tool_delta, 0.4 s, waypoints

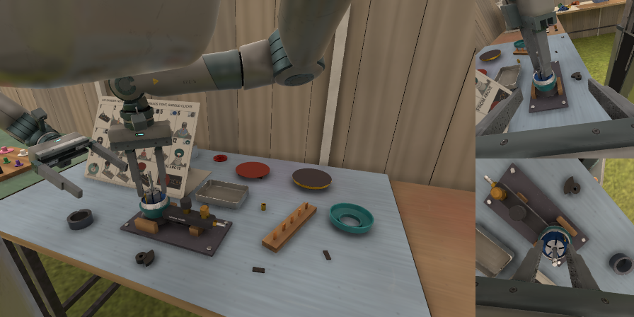R -221 327 537, 0 100 0, -97 0 -24, 44. L -349 302 554, 84 41 -35, -39 0 -92, 128. Base. Camera 431, -1 42 91, 100 2 0

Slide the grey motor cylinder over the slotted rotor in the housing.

R500501422500500500496 L500500500 B500500500
